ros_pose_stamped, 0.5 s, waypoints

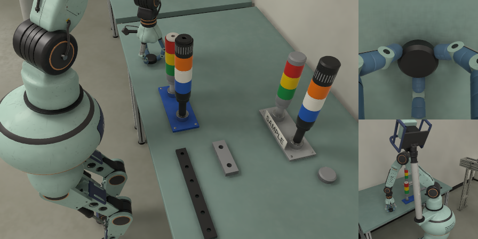R 291 290 18, -1 0 -100, 70 71 0, 42, tips 0 -29 145, 25 15 145, -25 15 146. Base. Camera 132 -787 804, 17 66 -73, 97 -24 1
pose: {position: {x: 0.2912, y: 0.2902, z: 0.0184}, orientation: {x: -0.380, y: -0.925, z: 0.000, w: 0.003}}
gripper: {position: 0.0423}
thumb: {thumb_x: 0.0000, thumb_y: -0.0291, thumb_z: 0.1453}
index: {index_x: 0.0246, index_y: 0.0147, index_z: 0.1454}
middle: {middle_x: -0.0254, middle_y: 0.0153, middle_z: 0.1460}
base: {forward: 0.0000, left: 0.0000, turn_left: 0.000}

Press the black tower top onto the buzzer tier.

pose: {position: {x: 0.2900, y: 0.2753, z: 0.1001}, orientation: {x: -0.380, y: -0.925, z: -0.001, w: -0.001}}
gripper: {position: 0.0273}
thumb: {thumb_x: 0.0000, thumb_y: 0.0014, thumb_z: 0.1293}
index: {index_x: -0.0121, index_y: -0.0075, index_z: 0.1196}
middle: {middle_x: 0.0130, middle_y: -0.0079, middle_z: 0.1186}
base: {forward: 0.0000, left: -0.0001, turn_left: 0.000}
